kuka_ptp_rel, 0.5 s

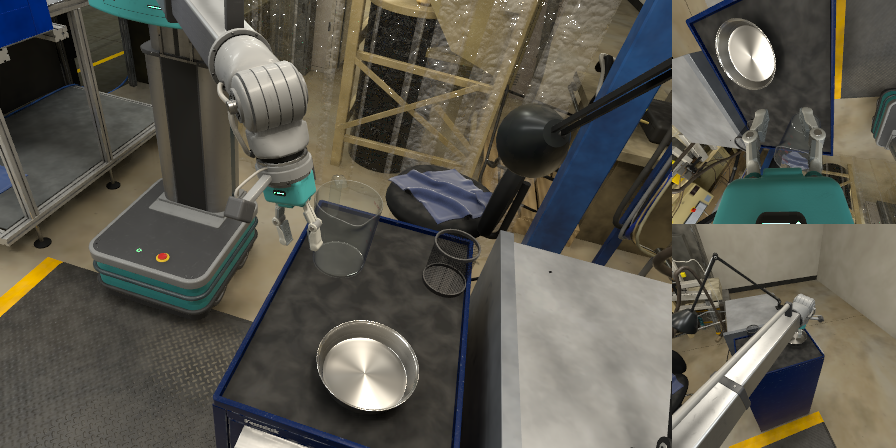R joints -42 264 264 10 -77 52, 804 735 196, 5 28 -96, -18 -94 -28, 35. Torso joints 793. Camera 1250 860 609, -76 -14 -63, -27 95 12

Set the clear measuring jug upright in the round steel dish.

PTP_REL {A1 -0.93, A2 21.7, A3 21.7, A4 0.96, A5 2.61, A6 2.19}
